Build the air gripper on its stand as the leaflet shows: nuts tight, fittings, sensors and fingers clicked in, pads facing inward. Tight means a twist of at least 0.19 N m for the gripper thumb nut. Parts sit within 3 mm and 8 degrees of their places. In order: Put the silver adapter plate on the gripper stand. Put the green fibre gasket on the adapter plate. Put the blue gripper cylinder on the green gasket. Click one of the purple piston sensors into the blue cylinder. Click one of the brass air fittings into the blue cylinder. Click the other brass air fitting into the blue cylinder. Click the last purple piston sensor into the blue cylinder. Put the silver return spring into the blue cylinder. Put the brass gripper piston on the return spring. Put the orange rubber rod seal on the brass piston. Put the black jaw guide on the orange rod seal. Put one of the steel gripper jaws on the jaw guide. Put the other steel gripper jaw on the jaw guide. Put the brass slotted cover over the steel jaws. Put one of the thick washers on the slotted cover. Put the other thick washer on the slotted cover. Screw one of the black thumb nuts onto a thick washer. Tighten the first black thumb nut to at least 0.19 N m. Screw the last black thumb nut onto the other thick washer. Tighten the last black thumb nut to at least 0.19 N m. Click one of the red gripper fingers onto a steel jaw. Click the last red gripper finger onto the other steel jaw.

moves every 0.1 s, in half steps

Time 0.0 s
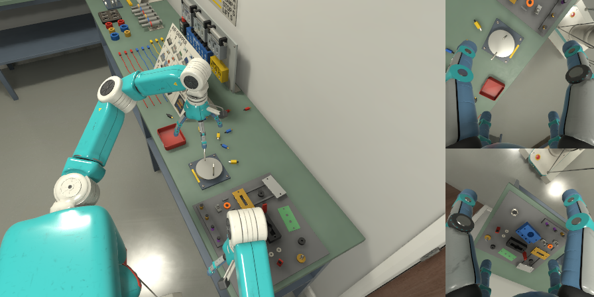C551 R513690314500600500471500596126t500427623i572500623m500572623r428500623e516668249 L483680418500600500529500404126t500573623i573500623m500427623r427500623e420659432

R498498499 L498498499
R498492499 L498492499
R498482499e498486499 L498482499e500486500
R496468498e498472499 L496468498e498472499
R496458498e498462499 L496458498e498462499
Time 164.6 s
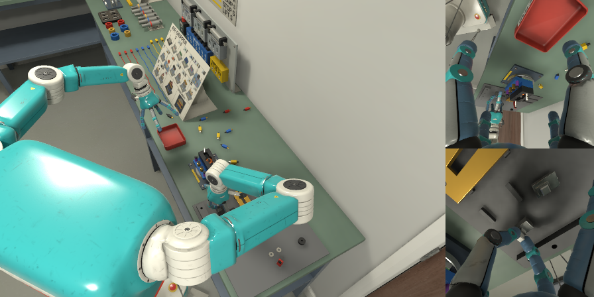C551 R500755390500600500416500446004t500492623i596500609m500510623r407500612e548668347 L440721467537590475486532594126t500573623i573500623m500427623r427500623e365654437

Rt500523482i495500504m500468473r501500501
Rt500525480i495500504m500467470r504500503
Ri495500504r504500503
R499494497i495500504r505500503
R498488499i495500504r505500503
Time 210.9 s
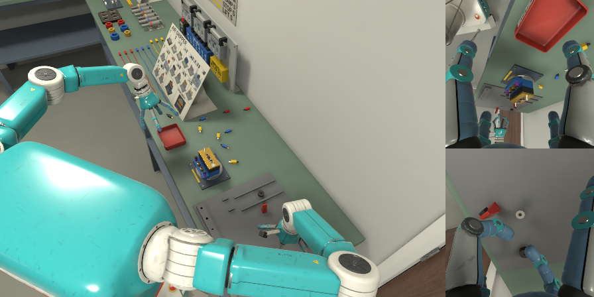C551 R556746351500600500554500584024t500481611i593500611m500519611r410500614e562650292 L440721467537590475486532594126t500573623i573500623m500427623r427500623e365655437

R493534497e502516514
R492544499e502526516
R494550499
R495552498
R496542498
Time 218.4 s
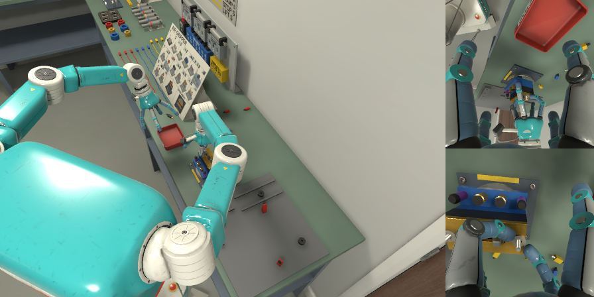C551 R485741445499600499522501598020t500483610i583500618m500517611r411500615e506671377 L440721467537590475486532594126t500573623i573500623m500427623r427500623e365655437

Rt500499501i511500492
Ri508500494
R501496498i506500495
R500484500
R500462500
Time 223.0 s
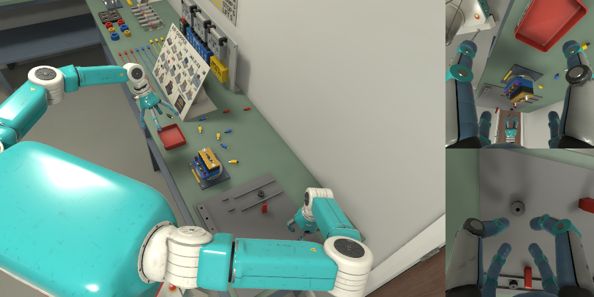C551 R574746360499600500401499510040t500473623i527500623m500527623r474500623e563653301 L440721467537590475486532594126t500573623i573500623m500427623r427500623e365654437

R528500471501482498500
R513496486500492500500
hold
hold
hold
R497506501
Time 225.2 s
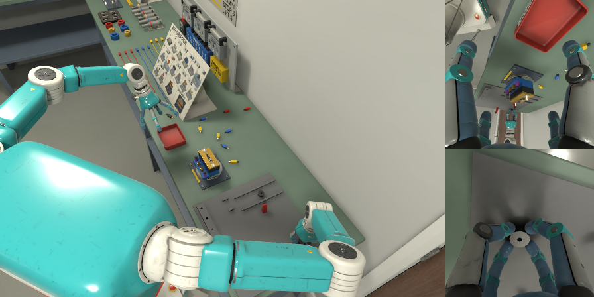C551 R576759358500600500400500504024t500483623i518500623m500520624r479500623e563661302 L440721467537590475486531594126t500573623i573500623m500427623r427500623e365654437

Rt500504498i495500498m500494497r505500498
Rt500512494i484500492m500483491r515500492
Rt500518489i476500484m500474484r524500485
Rt500516491i478500487m500477487r521500488
R501488498t500517490i477500486m500476485r522500487
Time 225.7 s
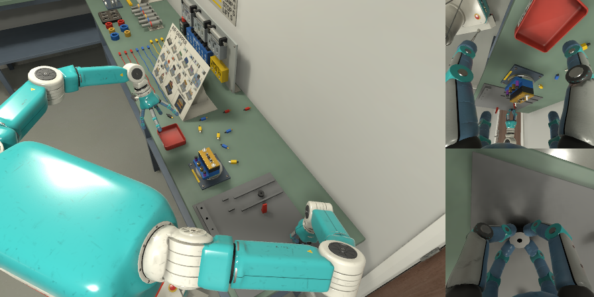C551 R576759358500600500400500504020t500485622i515500622m500517622r482500622e563661302 L440721467537590475486532594126t500573623i573500623m500427623r427500623e365654437

R500478500t500518489i475500484m500473483r525500485
R493460506500496500500t500519489i474500483m500472482r526500484
R483446514500490500500t500519488
R466440527500480500500
R446444537500466500500
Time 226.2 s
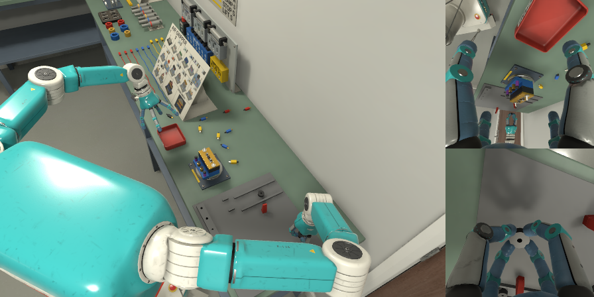C551 R573749361500600500400500496019t500485622i515500622m500517622r483500622e563655301 L440721467537590475486532594126t500573623i573500623m500427623r427500623e365654437

R427456555500450500500
R415470572500440500500t500520488i473500482m500471481r527500483e499504556
R408474579500436500500e496512568
R406474578500434500500e491520575
R402474577499434502500e487516579
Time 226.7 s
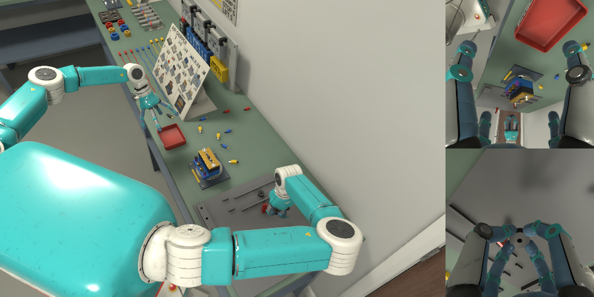C551 R550740380500600500417500445019t500485622i515500622m500517622r483500622e562657315 L440721467537590475486532594126t500573623i573500623m500427623r427500623e365655437

R403474575500434500500e481516581
R403474575500434500500e474514589
R405472576500434500500e466514590
R408472579500434500500e458512593
R408474579500436500500e451506594
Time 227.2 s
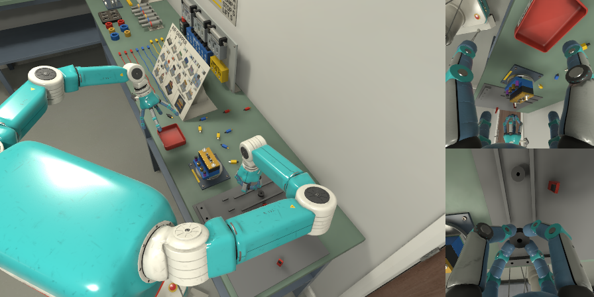C551 R525734402500600500465500406019t500485622i515500622m500517622r483500622e555660339 L440721467537590476486531594126t500573623i573500623m500427623r427500623e365654437

R406476578500436500500t500519488i474499483r526499483
R403476580502434501500
R411480572502440501500
R422486562500448500500
R441494544500460500500
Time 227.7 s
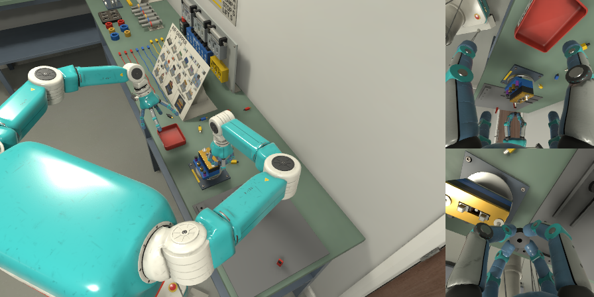C551 R501729423500600499522499402019t500485622i515500622m500517622r483500622e538661362 L440721467537590475486531594126t500573623i573500623m500427623r427500623e365655437

R459502528502474501500
R481506513502488501500
R494504504
hold
R499498497501500498500
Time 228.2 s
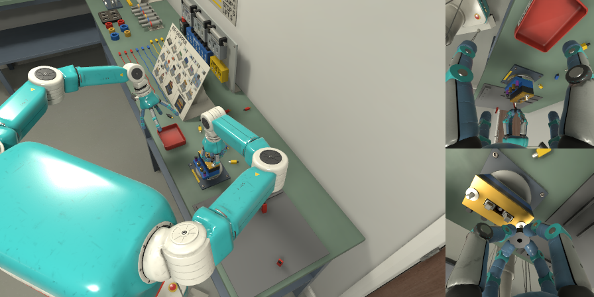C551 R495731427500600500534500406019t500485622i515500622m500517622r483500622e532663366 L440721467537590475486532594126t500573623i573500623m500427623r427500623e365655437

hold
R499498497500500500500
hold
R500500496497500501500
R501502494495500502500
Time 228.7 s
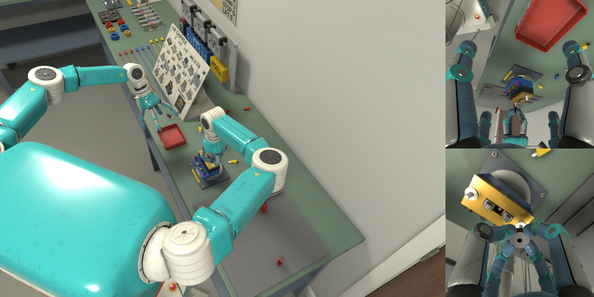C551 R495731427500600499534499406019t500485622i515500622m500517622r483500622e532663366 L440721467537590475486532594126t500573623i573500623m500427623r427500623e365655437

R501506494
R500508496
R499510497
R499508497
R497506497
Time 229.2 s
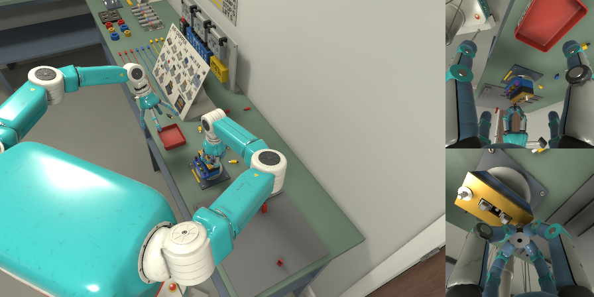C551 R495734426500600497534498406019t500485622i515500622m500517622r483500622e532664366 L440721467537590475486532594126t500573623i573500623m500427623r427500623e365655437

hold
hold
hold
R499500497
R499504497t500520488i473499483r526499484
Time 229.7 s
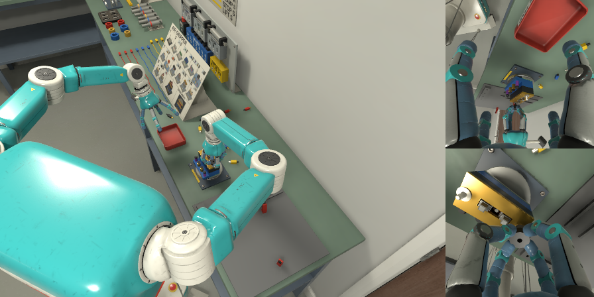C551 R495734426500600498534498406019t500485622i515500622m500517622r483500622e532665366 L440721467537590475486532594126t500573623i573500623m500427623r427500623e365655437

R499508497i474499483r526499484
R498508499i474499483r526499484
Ri473499483r526499484
Ri474499483r526499484
Ri474499483r526499484
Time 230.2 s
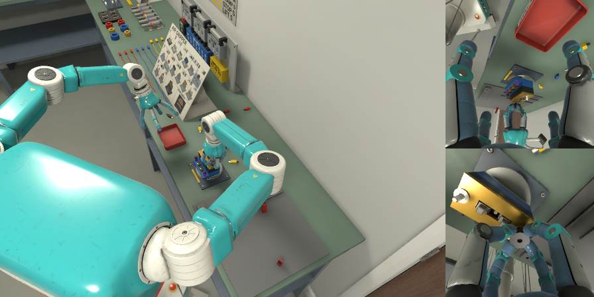C551 R496736426500600498534498406019t500485622i515500622m500517622r483500622e531665366 L440721467537590476486531594126t500573623i573500623m500427623r427500623e365655437

Ri474499483r526499484
R497502497498506499500i474499483r526499484
R497502497498544499500i474499483r525499484
R496502498499586497500i474499483r525499484e498500499
R496502498499606497500i474499483r525499485
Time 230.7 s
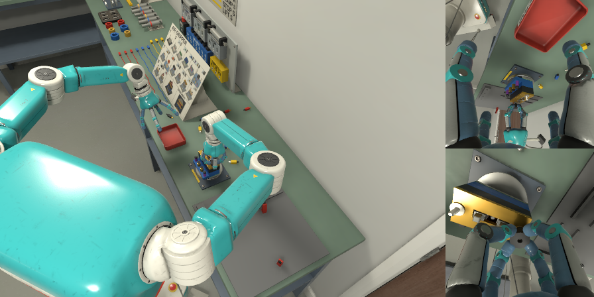C551 R496736426500600497502497400019t500485622i515500622m500517622r483500622e531665367 L440721467537590475486532594126t500573623i573500623m500427623r427500623e365655437

R496502498499612497500i473499483r525499485
R496502498499612497500i473499483r525499485
R496502498500610496500i473499483r525499485
R496502498500610496500i473499483r525499485
R498502499501610498500i473499483r525499485e500504500
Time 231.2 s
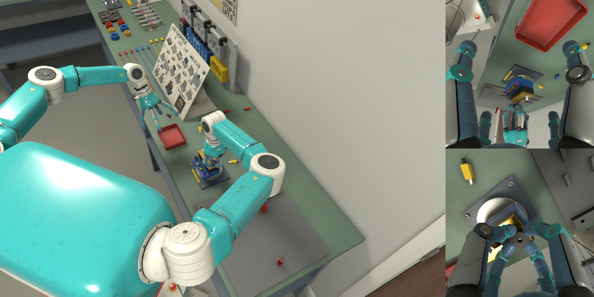C551 R496736426500600497416499446019t500485622i516500622m500517622r483500621e531668366 L440721467537590475486531594126t500573623i573500623m500427623r427500623e365655437

R497502501501612498500i473499483r525498485
R496502500499612497500i473498483r525498485
R496500500499612497500i473498482r524498485
R497500501499610497500i473498482r524498485
R497500501500610496500t500520488i474498483r524498486
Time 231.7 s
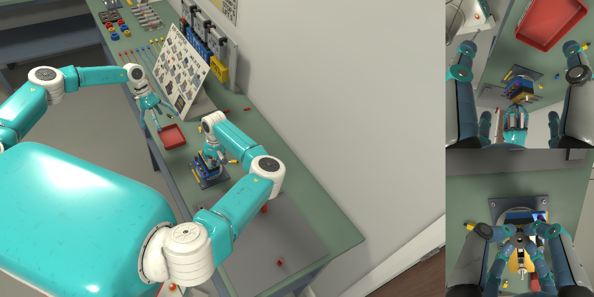C551 R495736426500600497410501545019t500485622i516500622m500517622r483500621e531670365 L440721467537590475486531594126t500573623i573500623m500427623r427500623e365655437

R497500503502610496500i474498483m500472482r524498486
R499500502501612498500i474498483r524498486
R499500502501612498500t500520488i474498483m500473482r524498486e496512500
R499500502499612497500i475498483r524498486
R499500502500610496500i475498484m500473483r523498486
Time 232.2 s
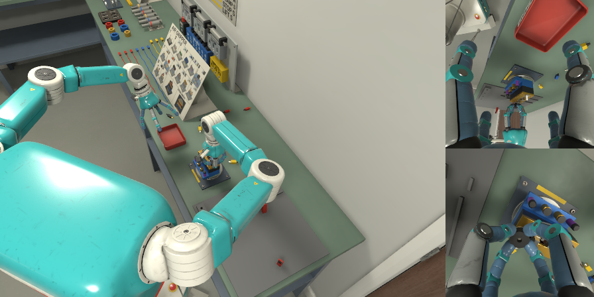C551 R495736426499600497492503600019t500484622i515500622m500517622r483500622e530673364 L440721467537590476486531594126t500573623i573500623m500427623r427500623e365655437

R499502502500610496500i475498484r524498486
R499502502501612498500i475498484r524498486e496512498
R500502500501612498500i475498485r524498486
R500502500499610497500i476498485r524498486
R499502497499610497500i476498485r524498486
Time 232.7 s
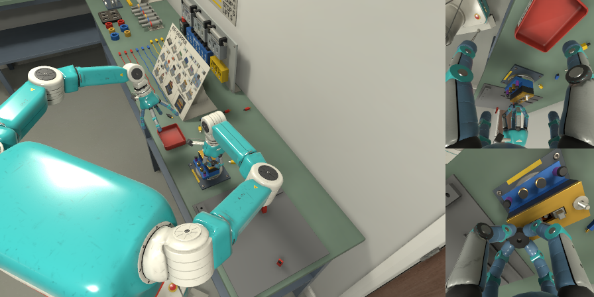C551 R495736426499600497581502559019t500485622i515500622m500517622r483500622e529677364 L440721467537590475486531594126t500573623i573500623m500427623r427500623e365655437

R499500497500612496500i476498485r524498486
R499502497500612496500i476498485r524497486e495514498
R499502497499610497500i476498485r524497486
R499502497499610497500t500519488i476497485m500473483r524497486
R499502497499604497500i476497485r523497486
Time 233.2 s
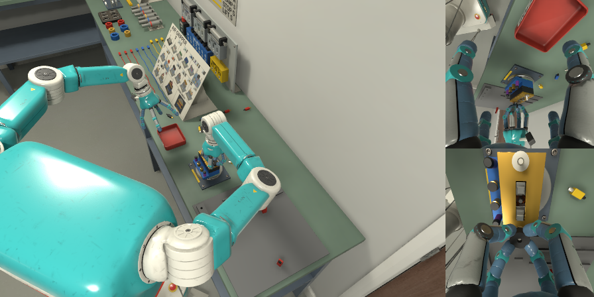C551 R495736426500600497592499461019t500485622i515500622m500517622r483500622e528681363 L440721467537590475486532594126t500573623i573500623m500427623r427500623e365655437

R499502497499566497500i476497486r523497487
Ri476497485m500473482r524497486
R497502497500506500500i475497484m500472482r524497485
Ri475497484r524497485
Rt500520488i475497484m500472481r524497485
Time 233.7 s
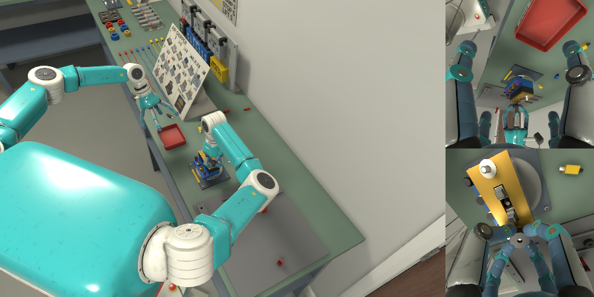C551 R495736426500600497577499436019t500485622i515500622m500518622r483500622e527683362 L440721467537590475486531594126t500573623i573500623m500427623r427500623e365654437

Rt500515492i480498489m500478487r519498490
R497500497t500505497i493499497m500492496r507499497
Rt500499500i501500500m500501500r499500500
Rt500498500i502500500m500502500r498500500
Rt500497500i502500500m500502500r497500500
Rt500496500i503500500m500503500r496500500
Rt500492500i508500500m500507500r494500500
Rt500493501i509500501r495500501
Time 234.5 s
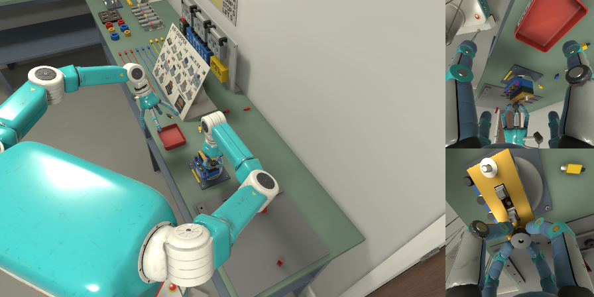C551 R495736426499600497577499436031t500479622i521500622m500523623r478500622e527683362 L440721467537590475486532594126t500573623i573500623m500427623r427500623e365655437

R501496498i506500501m500504500r496500501
Rt500498501
hold
R499492497503500499500t500499500
R499486497507492499500r499500500
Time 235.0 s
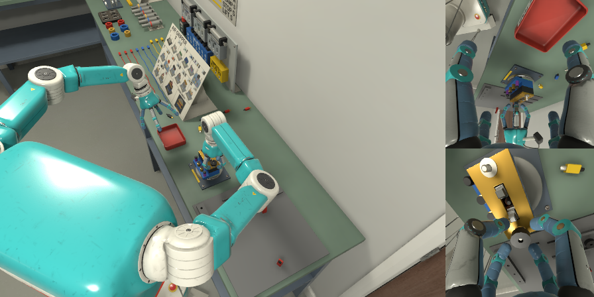C551 R495736426500600498577499436039t500474623i527500623m500526623r474500623e527683362 L440721467537590475486532594126t500573623i573500623m500427623r427500623e365654437

R502488496504454500500e514486498
R501494498502412501500e512478503
R500496500500394500500
R497496501500390500500
R498498499500390500500
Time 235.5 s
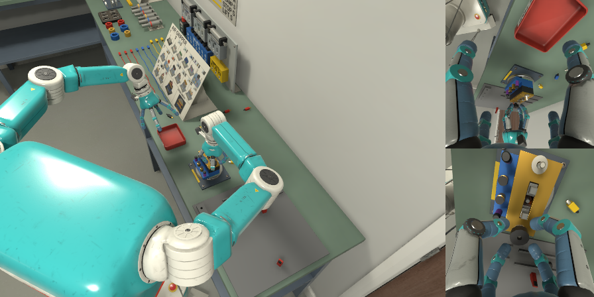C551 R495735426500600500600500505040t500473623i527500623m500526623r473500623e530678363 L440721467537590475486532594126t500573623i573500623m500427623r427500623e365654437

R501498498500390500500
R501496498500390500500
R499496497500390500500e506480505
R499498497500390500500
R499498497500390500500
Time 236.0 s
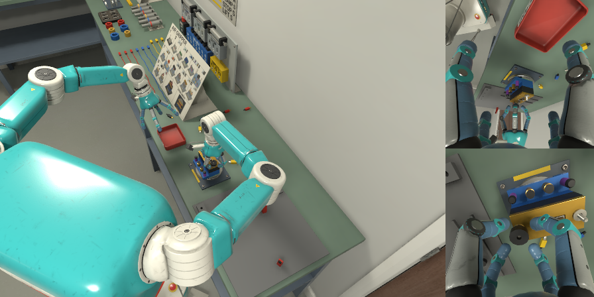C551 R495735426500600500546500589040t500473623i527500623m500526623r473500623e531674363 L440721467537590475486532594126t500573623i573500623m500427623r427500623e365655437

R498498499500390500500
R500496500500390500500
R501496498500390500500
R499498497500390500500e503482503
R499496497500390500500
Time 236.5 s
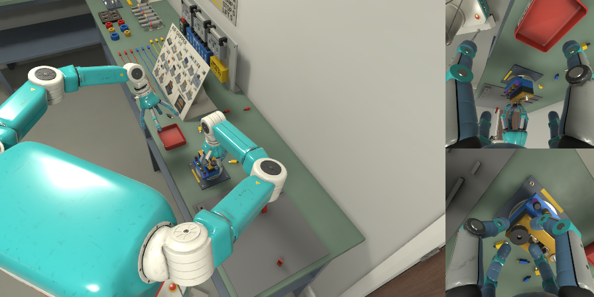C551 R495735426500600500447500585040t500473623i527500623m500526623r473500623e532670364 L440721467537590475486532594126t500573623i573500623m500427623r427500623e365654437

R499496497500390500500
R499498497500390500500
R498496499500390500500
R498496499500390500500
R499496497500390500500
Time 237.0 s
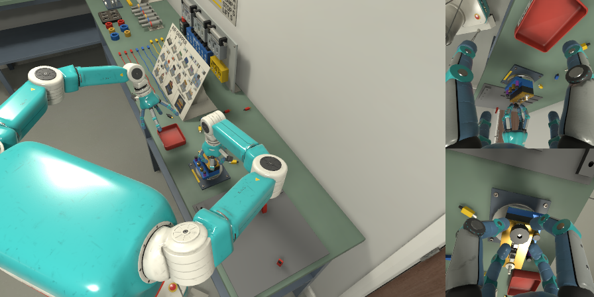C551 R495735426500600500400500499040t500473623i527500623m500526623r473500623e532668365 L440721467537590475486532594126t500573623i573500623m500427623r427500623e365654437

R501498498500390500500e501486503
R501498498500390500500
R501496498500390500500
R501498498500390500500
R499498497502390501500
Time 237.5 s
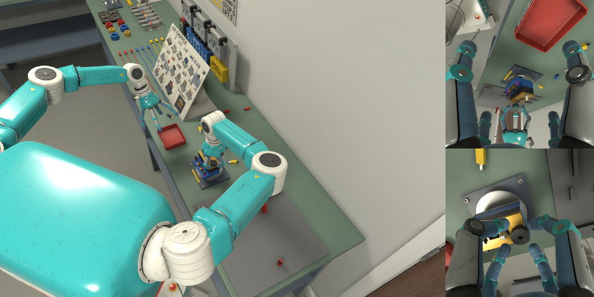C551 R496735426500600500450500413040t500473623i527500623m500526623r473500623e532665366 L440721467537590475486532594126t500573623i573500623m500427623r427500623e365654437

R499498497502388501500
R499496497500390500500e498490505
R498496499500398500500
R498496499500436500500
R499498497500476500500
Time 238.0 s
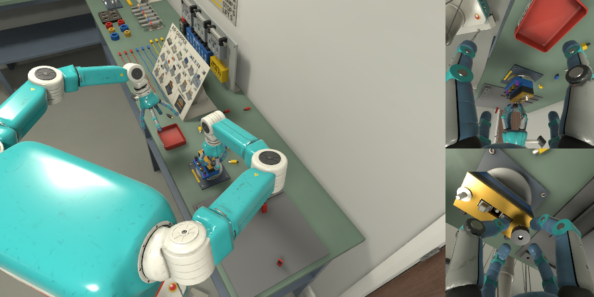C551 R495735426500600500536500407040t500473623i527500623m500526623r473500623e532664366 L440721467537590475486532594126t500573623i573500623m500427623r427500623e365654437

hold
hold
R501500498t500504500i496500500m500497500r504500500
R501504498t500505500i495500500m500491500r505500500
Ri495500500m500496500
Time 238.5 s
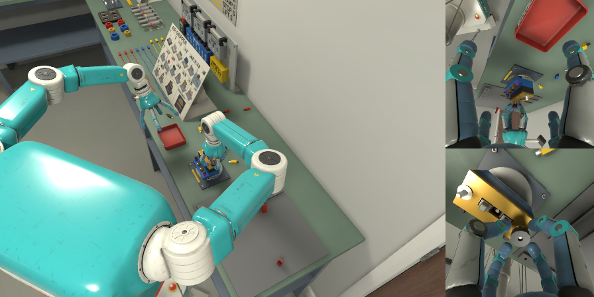C551 R495735426500600500538500408032t500477623i523500623m500522623r477500623e532664366 L440721467537590475486532594126t500573623i573500623m500427623r427500623e365654437

R499500497500508500500t500504500i495500500m500496500r505500500
R499500497500546500500t500504500i495500500m500496500r505500500
R499500497500588500500t500504500i496500500r505500500
R501500498498606499500t500504498i492500497m500492497r508500497e497504501
R499498497500610500500t500511495i482500491m500482491r517500491
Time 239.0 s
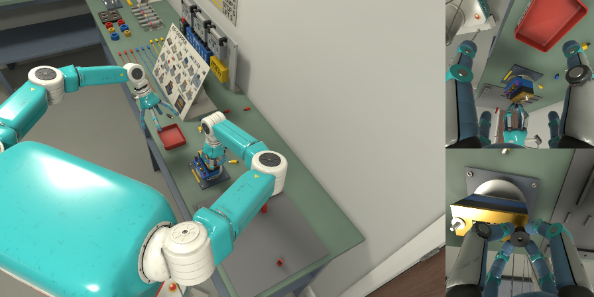C551 R495736426500600500475500403022t500482622i518500623m500518623r483500623e532665366 L440721467537590475486532594126t500573623i573500623m500427623r427500623e365654437

R498496499501612498500t500514492i478500487m500478487r521500487
R498496499500610500500t500509495i484500491m500484491r515500491
R498496499500610500500t500509495i484500491r515500492
R498494499500610500500t500512493i479500488m500480488r519500489e501502498
R498494499500610500500t500511494i481500489m500482490r518500490
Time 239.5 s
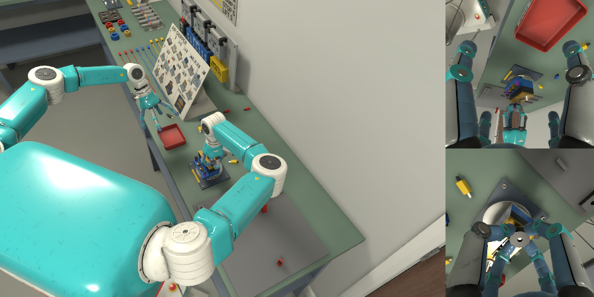C551 R495736426500600500404500472020t500483621i517500622m500517622r484500622e532667365 L440721467537590475486532594126t500573623i573500623m500427623r427500623e365654437

R498494499500610500500
R498496499500610500500
R498496499500612500500t500514493i478500487m500479488r521500488
R498496499500612500500t500516491i475500484m500476485r523500485
R500496500500610500500t500514492i477500486m500478487r522500487e498506499
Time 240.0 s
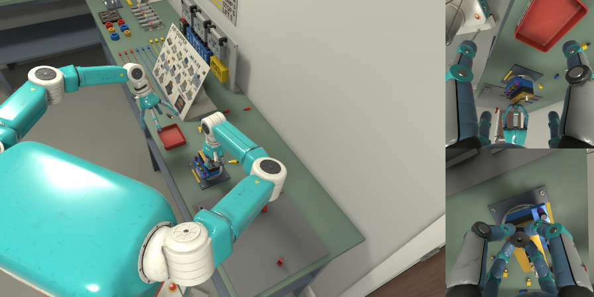C551 R495736426500600500427500569020t500483621i517500622m500516622r484500621e532671364 L440721467537590475486531594126t500573623i573500623m500427623r427500623e365654437

R498494499500610500500t500516491i476500484m500477485r523500485
R498494499500610500500t500517489i473500482m500474483r526500483
R498494499500610500500
R498494499501610498500t500515491i476500485m500477486r523500486
R498494499501610498500t500517490i474500482m500474483r526500483e498508499
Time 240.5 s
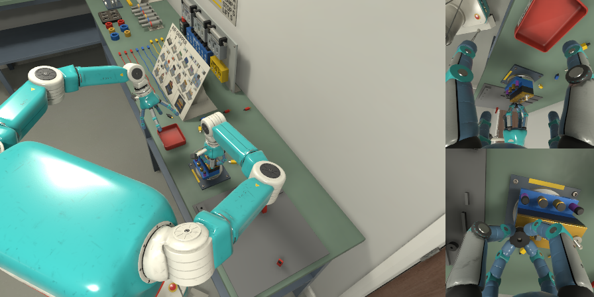C551 R495736426500600500522500598019t500484621i516500622m500516622r484500621e531674364 L440721467537590475486532594126t500573623i573500623m500427623r427500623e365654437

R498494499500610500500t500515492i477500485m500477486r523500486
R498494499500610500500t500516491i475499484m500476485r525499485
R498494499500610500500t500517490i474499483m500474483r526499483
R498494499502610501500t500515492i477499486m500477486r523499486
R498492499502610501500t500516491i475499484m500476484r525499484
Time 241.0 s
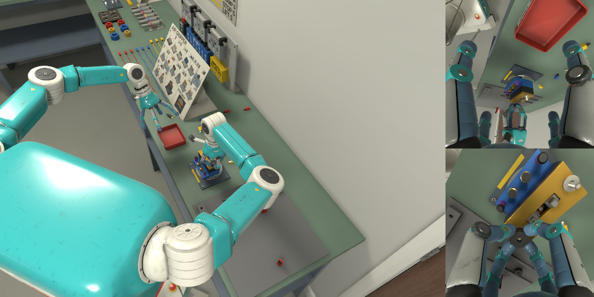C551 R495736426500600500595500531019t500484621i516500622m500516622r484500622e530678362 L440721467537590475486532594126t500573623i573500623m500427623r427500623e365655437

R498492499500610500500t500517490i474499483m500474483r526499483e495512498
R498492499500610500500i474499483r526499483e493510501
R498492499501610498500t500515491i477499485m500477485r524499485e495512496
R498492499501602498500t500517490i474499483m499474483r526499483
R498492499500564500500i474499483r526499483
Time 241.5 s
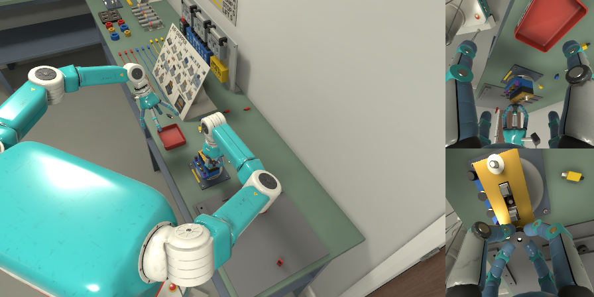C551 R495736426500600500580500440019t500484621i516500622m500516622r484500622e529682362 L440721467537590475486532594126t500573623i573500623m500427623r427500623e365654437

R498492499500524500500i474499483r526499483
Ri474499483m499474483r526499483
hold
Rt500513493i480499488m499480488r521499488
Rt500505498i493500497m500493497r508500497
Rt500499500i501500500m500501500r499500500
Rt500498500i502500500m500502500r498500500
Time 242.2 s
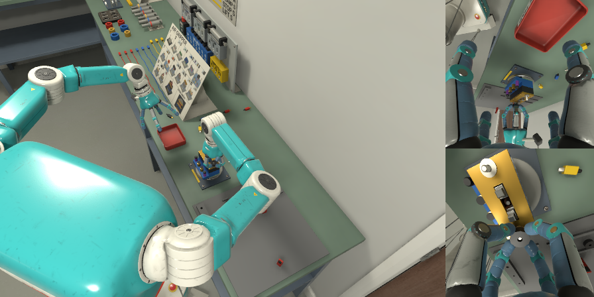C551 R495736426500600500577500436023t500482622i518500622m500519622r482500623e528683362 L440721467537590475486532594126t500573623i573500623m500427623r427500623e365654437

Rt500497500i503500500m500502500r497500500
Rt500496500i504500500m500503500r497500500
Rt500494501i506500500m500506500r494500500
Rt500495501i506500500
Rt500496501i505500501r495500501
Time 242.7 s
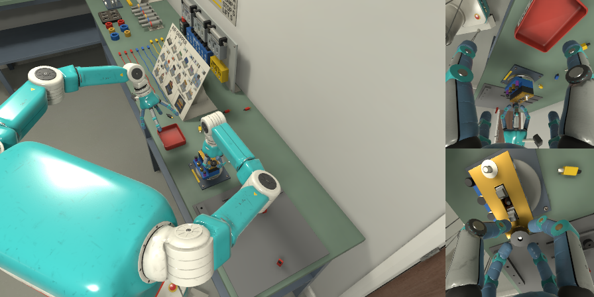C551 R495735426500600500577500436036t500476622i524500622m500525623r476500622e528682362 L440721467537590475486532594126t500573623i573500623m500427623r427500623e365654437

Rt500497501
hold
R499494497
R498492499500492500500
R498492499502454501500
R499496497500414500500
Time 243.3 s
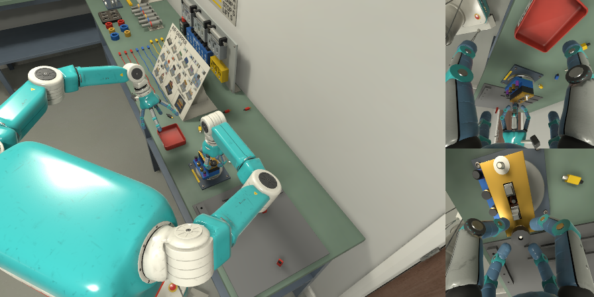C551 R495735426500600500590500456039t500474623i526500623m500526623r474500623e529682362 L440721467537590475486532594126t500573623i573500623m500427623r427500623e365655437

R501496498500394500500m500501501
R500496500500390500500e508476506
R500496500500390500500
R499496497500390500500
R499496497500390500500
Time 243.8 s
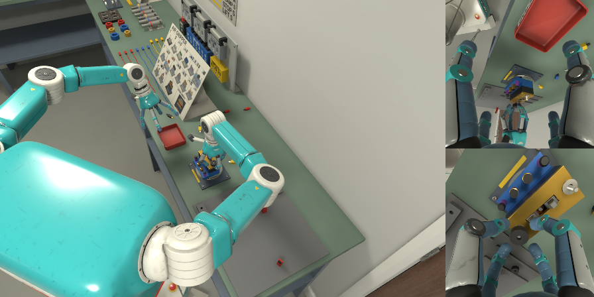C551 R495735426500600500584500554040t500474623i526500623m500527624r474500623e530676363 L440721467537590475486532594126t500573623i573500623m500427623r427500623e365655437

R499496497500390500500
R498498499500390500500
R498498499500390500500e505480502
R499498497500390500500
R501496498500390500500
